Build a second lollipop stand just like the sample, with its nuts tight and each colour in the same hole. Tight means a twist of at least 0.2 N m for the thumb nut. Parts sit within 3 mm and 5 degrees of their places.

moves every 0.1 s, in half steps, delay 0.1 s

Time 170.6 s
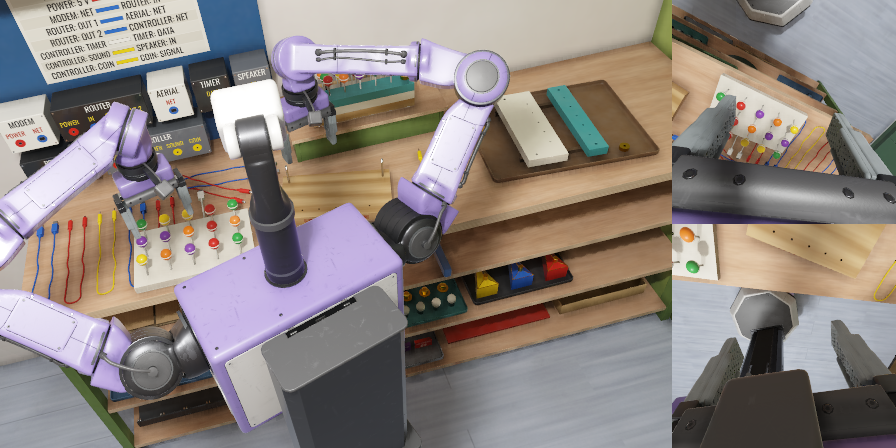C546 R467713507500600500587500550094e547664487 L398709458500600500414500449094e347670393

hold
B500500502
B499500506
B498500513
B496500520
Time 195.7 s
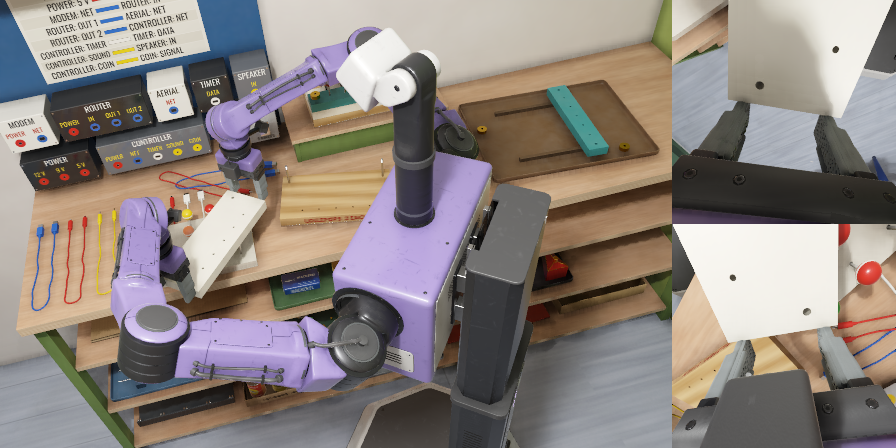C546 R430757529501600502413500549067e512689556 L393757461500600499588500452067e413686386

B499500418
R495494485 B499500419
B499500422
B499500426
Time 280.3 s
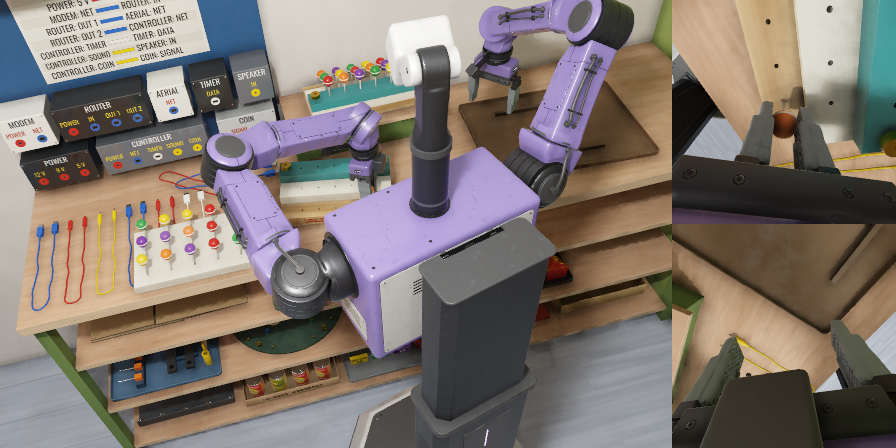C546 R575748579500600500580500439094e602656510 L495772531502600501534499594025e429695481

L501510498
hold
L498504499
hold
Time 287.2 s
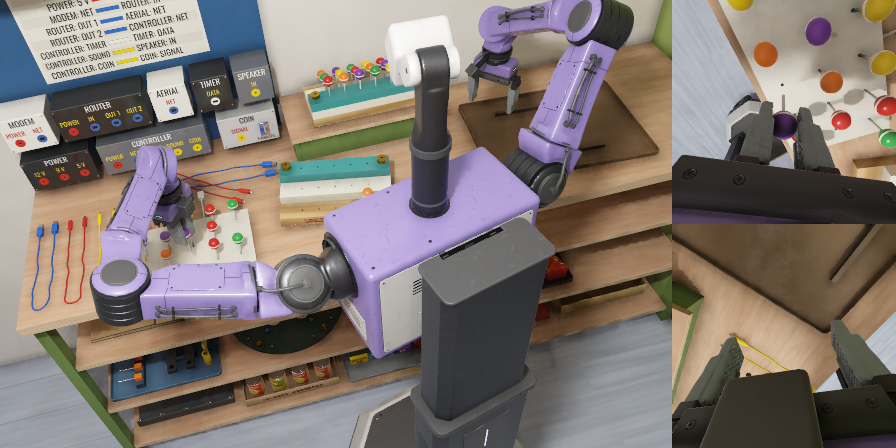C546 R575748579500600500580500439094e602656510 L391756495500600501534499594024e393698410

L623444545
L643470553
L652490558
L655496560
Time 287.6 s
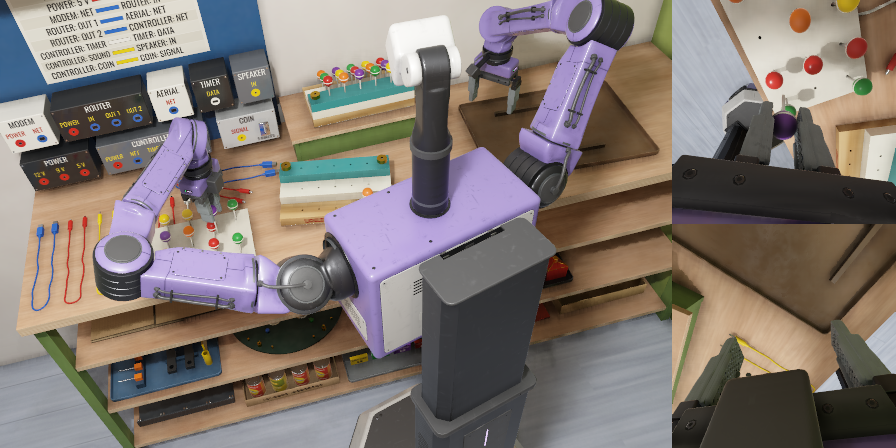C546 R575748579500600500580500439094e602656510 L413749503499600500534500594025e395690421

L658500560
L661500559e529478609
L661500559
L660498561
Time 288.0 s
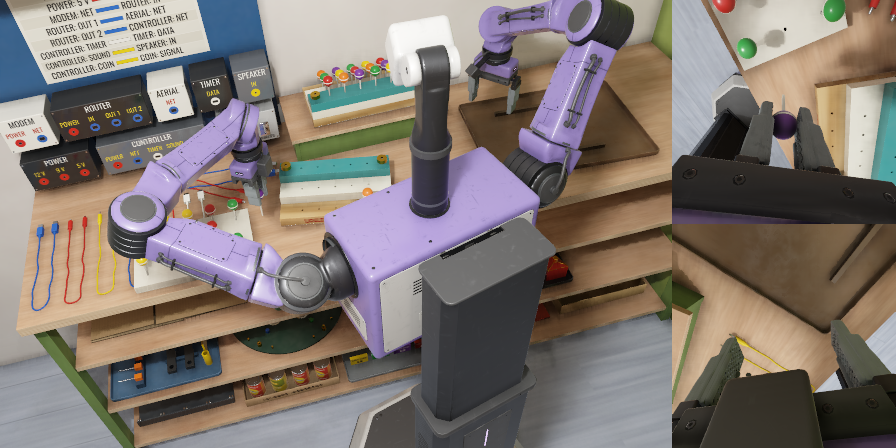C546 R575748579500600500580500439094e602656510 L439749513499600500534501594024e400685439

L660500561502500497500
L660500561
L660504561
L655512558
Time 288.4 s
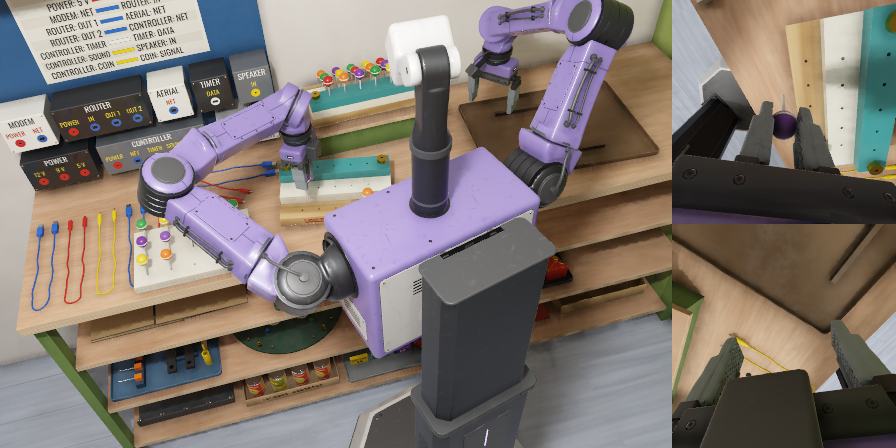C546 R575748579500600500580500439094e602656510 L468749524499600500534500594024e411682459

L631538547
L598564535502500497500
L557578521
L527574510
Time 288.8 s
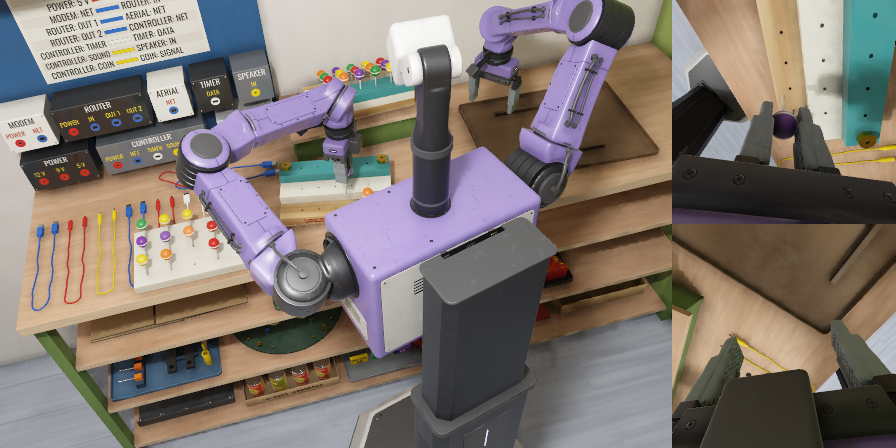C546 R575749579500600500580500439094e602656510 L484757529500600500534500594024e422686473

L509552505
L502528501
hold
hold
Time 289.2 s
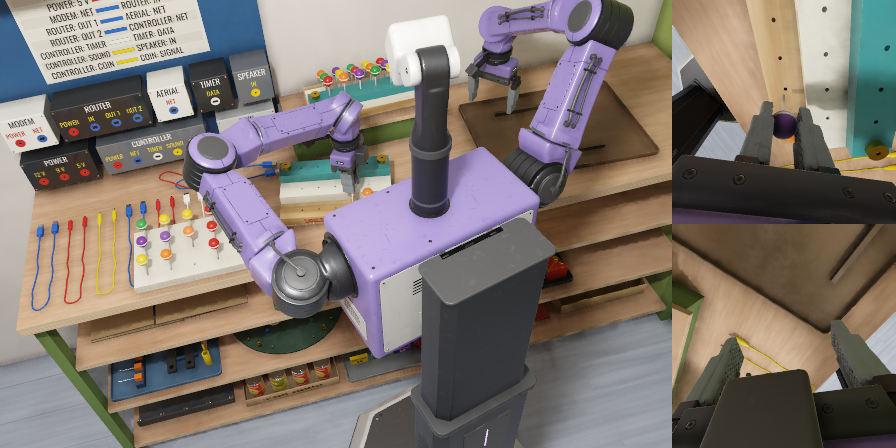C546 R575748579500600500580500439094e602656510 L485763530501600501534499594024e423690475

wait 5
L499502502
L496506502
L495510504
L495512504
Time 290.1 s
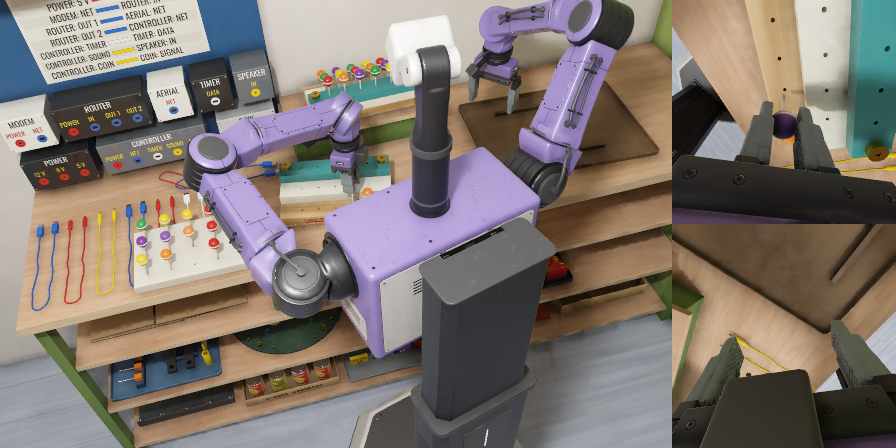C546 R575748579500600500580500439094e602656510 L484764530501600501534499594024e423690475

L498512503
L500514500
L500514500
L501514498
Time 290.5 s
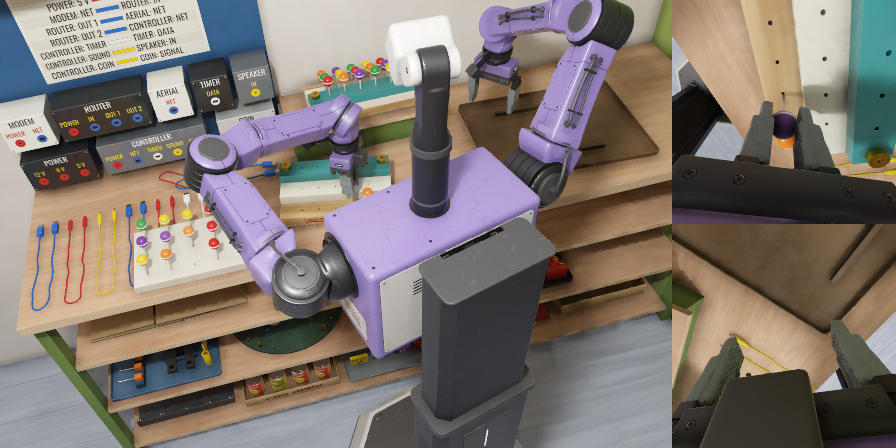C546 R575748579500600500580500439094e602656510 L484766531501600501534499594024e423691475

L500514500
L500514500
L500516500
L500516500
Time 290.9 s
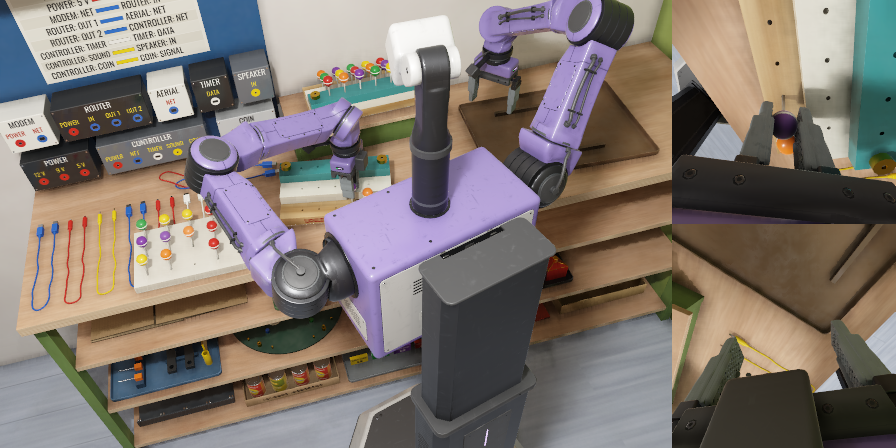C546 R575748579500600500580500439094e602656510 L484769531501600501534499594024e423693476

L500516500
L500514500
L500514500
L500514500
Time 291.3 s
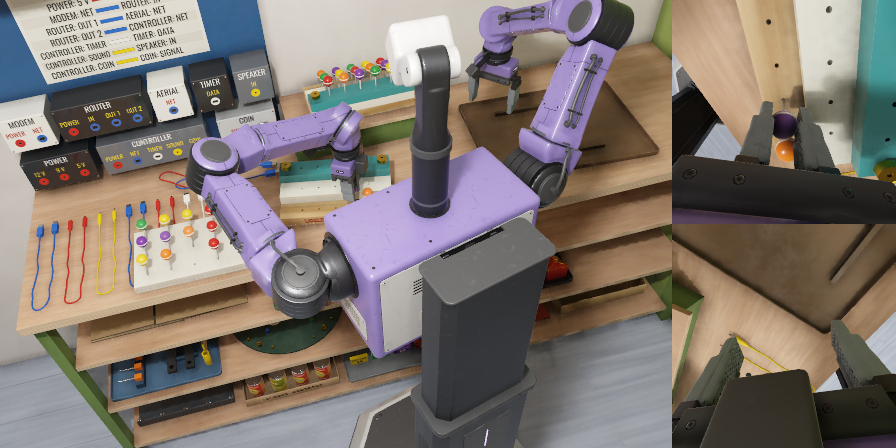C546 R575748579500600500580500439094e602656510 L484771531501600501534499594024e423694476

L500512500
hold
hold
hold
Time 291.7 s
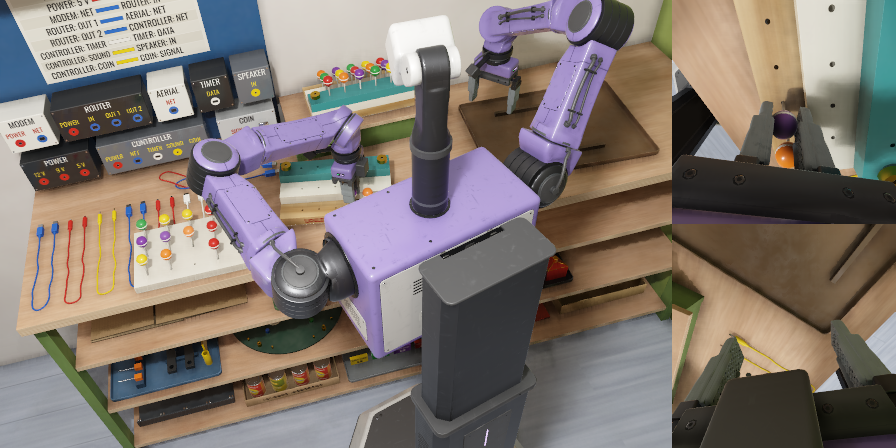C546 R575748579500600500580500439094e602656510 L484773531501600501534499594024e423695477

L500500500498500499514
hold
hold
hold
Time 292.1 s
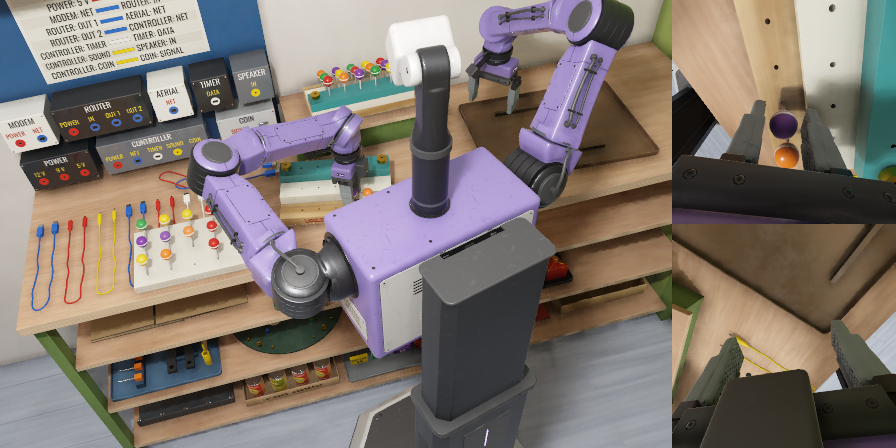C546 R575748579500600500580500439094e602656510 L484773531501600500534500594038e423695477

hold
L498476499
L496450500
L468436499
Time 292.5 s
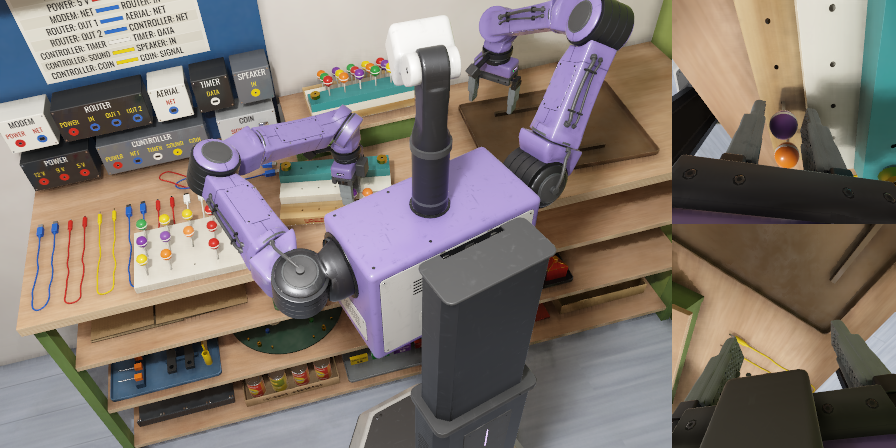C546 R575749579500600500580500439094e602656510 L484770531501600500534500594038e423693476

L429442496
L387464494
L354482493
L338496492499500502500
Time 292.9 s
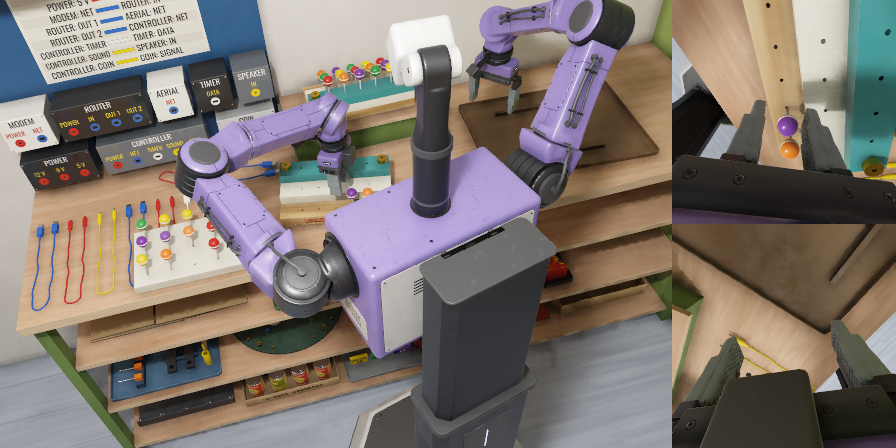C546 R575749579500600500580500439094e603656510 L472763530501600500534499594038e414690467

L331502492
L329504491
L328502493501500503500
L327502495
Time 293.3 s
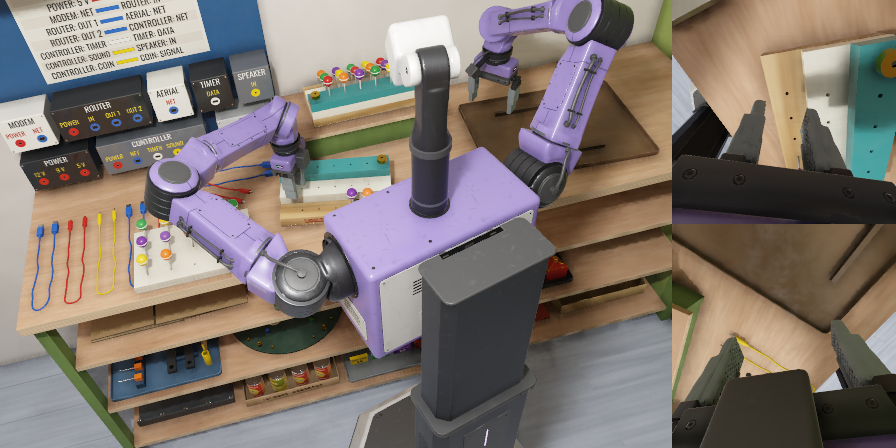C546 R575748579500600500580500439094e603656510 L444763529501600500534500594038e404691455

L332504495
L353504494
L385502495
L427502497
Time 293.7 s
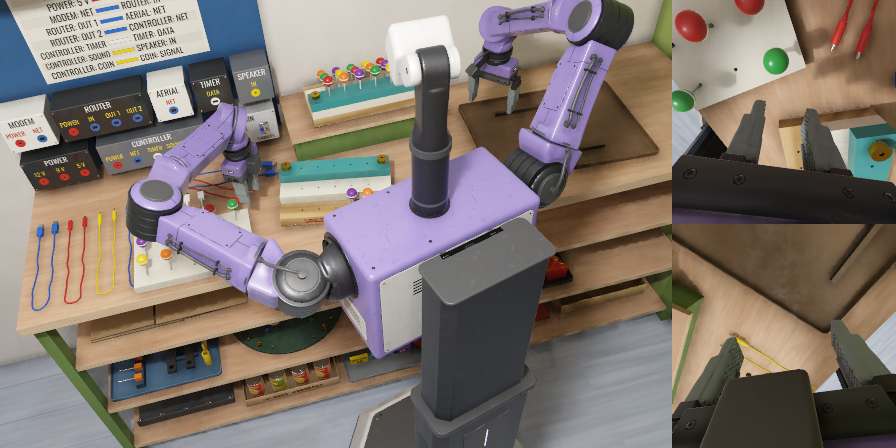C546 R575748579500600500580500439094e603656510 L417763529501600500534499594038e400692447

hold
hold
hold
hold
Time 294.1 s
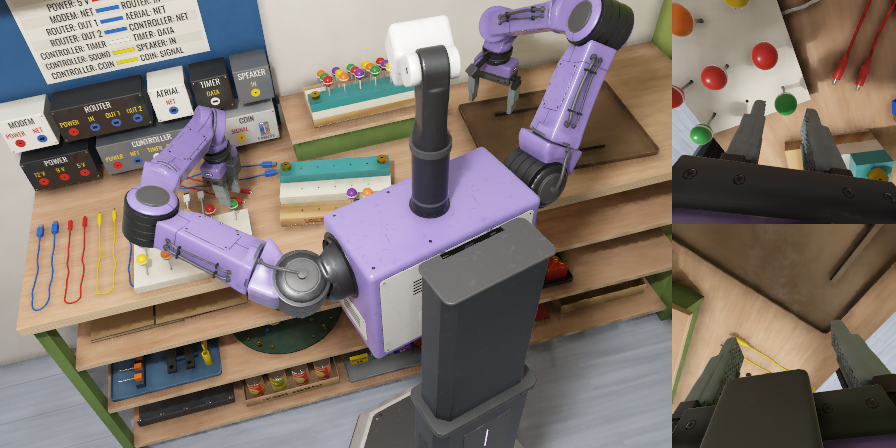C546 R575748579500600500580500439094e602656510 L411764528500600500534500594038e399693446

L497512501
L496526500
L496536500
L498540499
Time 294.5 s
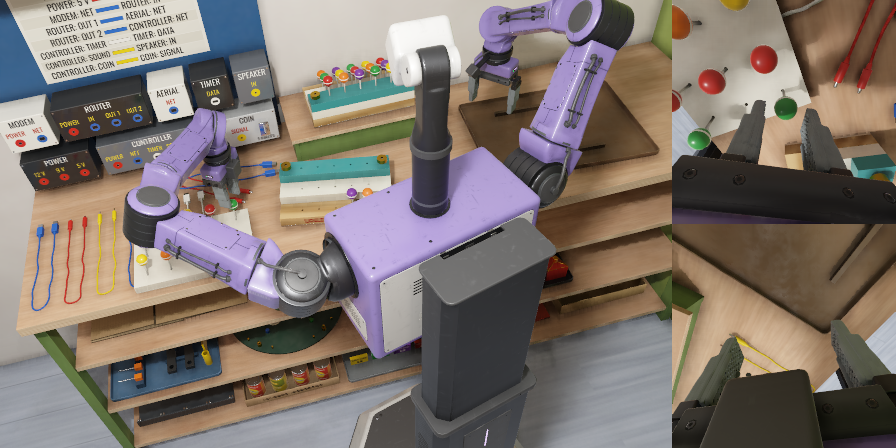C546 R575748579500600500580500439094e602656510 L410767528500600500534500594038e399694447

L498538499
L500534500
L500524500
L500512500
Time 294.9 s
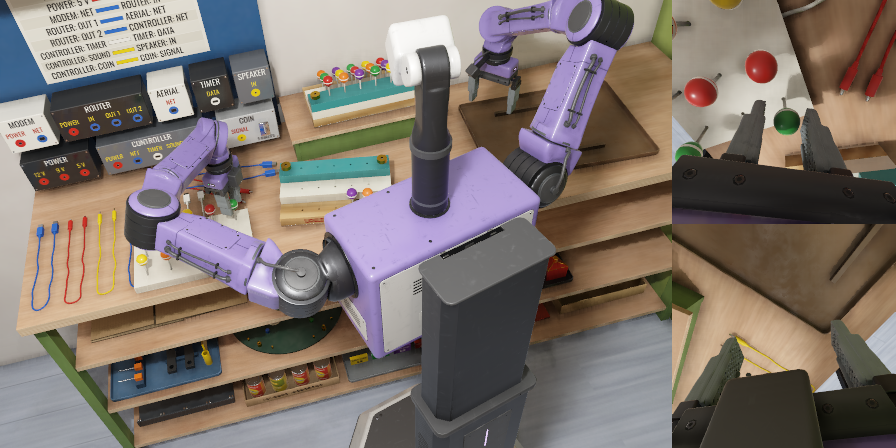C546 R575748579500600500580500439094e602656510 L410773528500600500534500594038e399696448

hold
hold
L500500500500500500482
hold
hold
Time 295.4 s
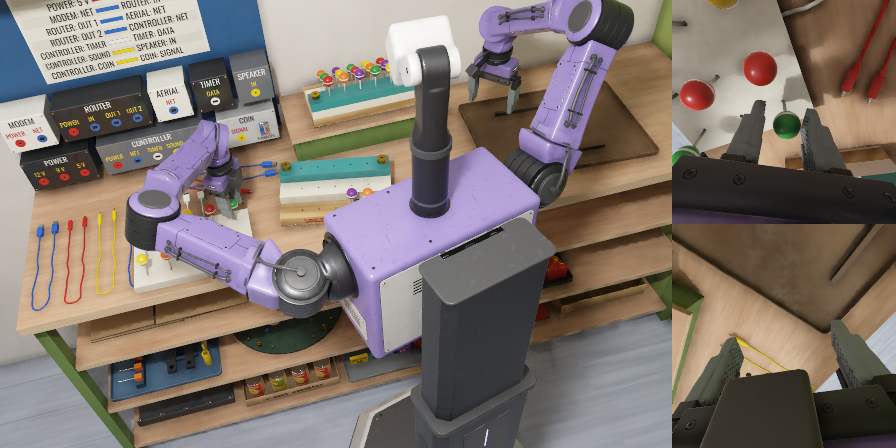C546 R575748579500600500580500439094e602656510 L410773528500600500534500594024e399697448

hold
L501496498
L501480498500500500494
L501462498
L500448500
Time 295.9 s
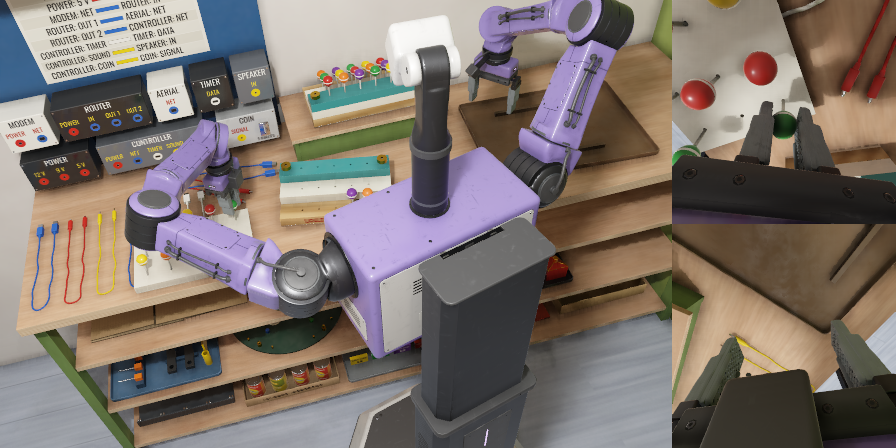C546 R575748579500600500580500439094e602656510 L410771528500600500534500594024e399696447

L500444500
L500460500
L500478500
hold
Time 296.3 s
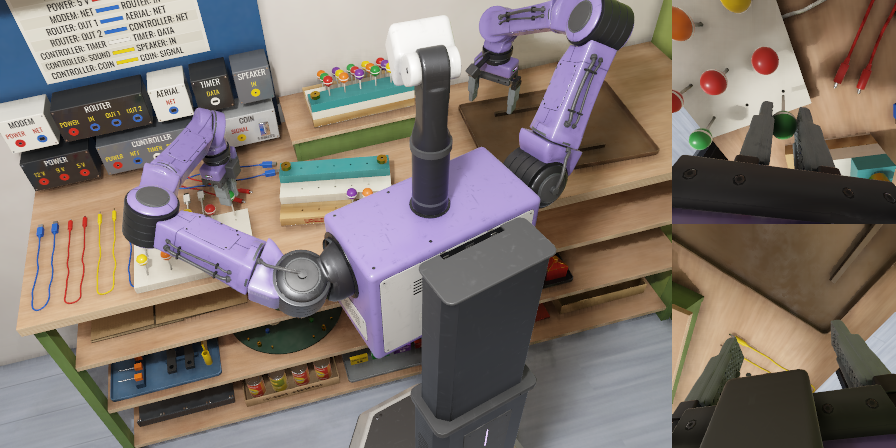C546 R575748579500600500580500439094e602656510 L410764528500600500534500594024e399693446

hold
hold
L513474501
L531452503
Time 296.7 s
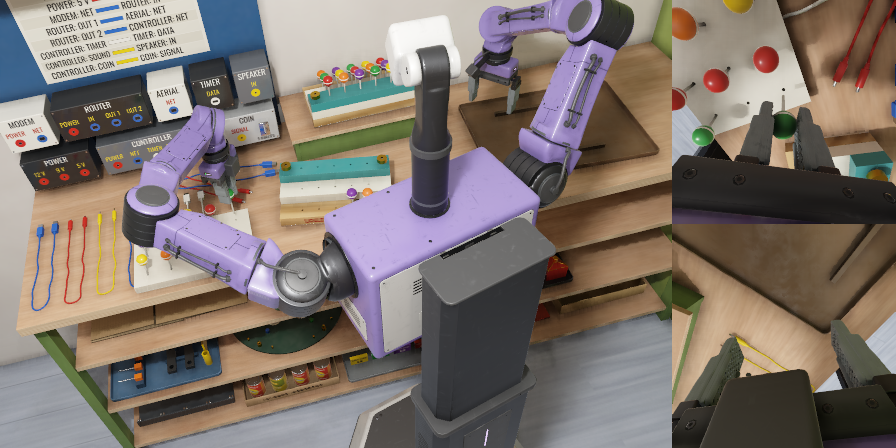C546 R575748579500600500580500439094e602656510 L411761529500600500534500594024e400692446

L572448505
L613458504
L643470504
L659474504
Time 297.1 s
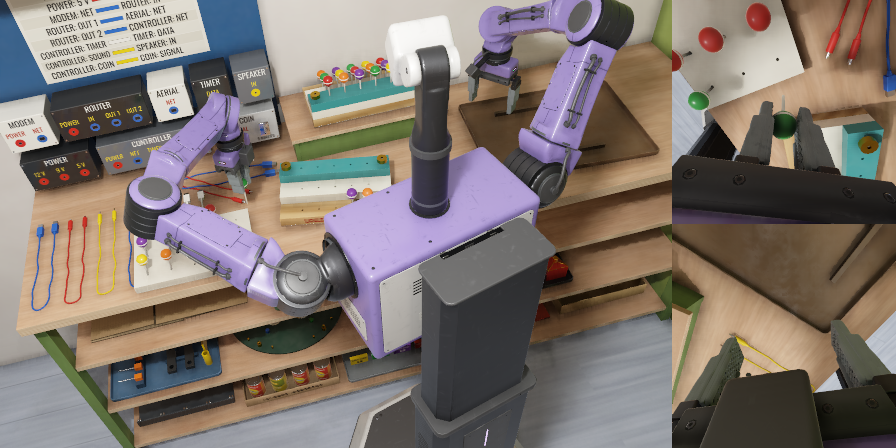C546 R575748579500600500580500439094e602656510 L429754529500600500534500594024e403688449

L664474505
L667476504
L666480506
L659490504
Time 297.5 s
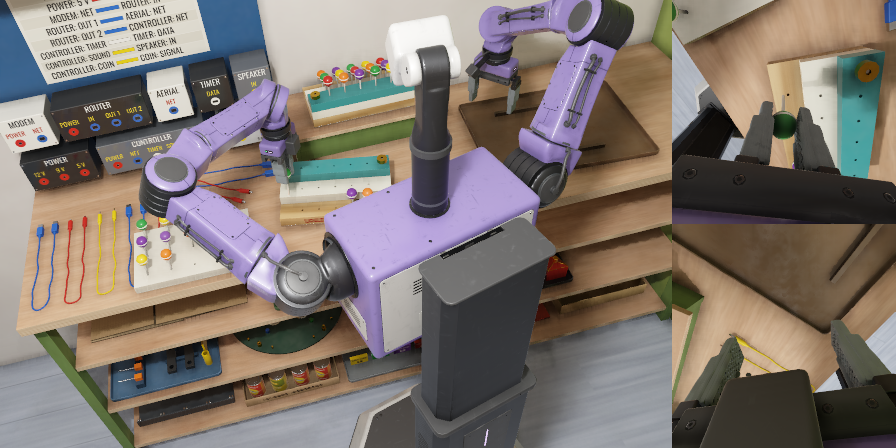C546 R575748579500600500580500439094e602656510 L457751530499600500534500594024e410684459

L636520504
L604550503
L563570501
L531570500
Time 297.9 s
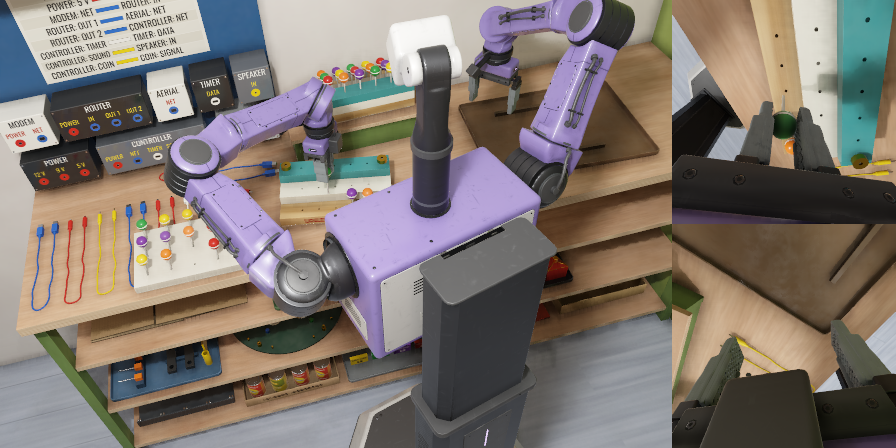C546 R575749579500600500580500439094e602656510 L473757531499600500534501594024e418686468

L509550501
L503526499501500498500
hold
hold
